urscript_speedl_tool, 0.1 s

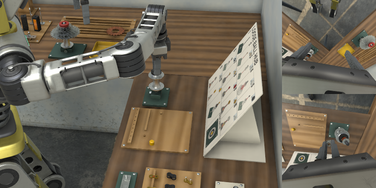R 27 891 1335, 0 100 0, -19 0 98, 14. L -222 722 1439, 0 100 0, -37 0 93, 110. Base. Camera 1046, -2 60 80, 100 3 0

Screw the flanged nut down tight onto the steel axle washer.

speedl(in_tool([-0.046, 0.113, -0.097, 0.00, 0.04, -0.89]), a=5) # right
rq_move(233) # right
speedl(in_tool([0.000, 0.000, 0.000, 0.00, 0.00, 0.00]), a=5) # left
rq_move(0) # left
set_base([0.000, 0.000, 0.00])
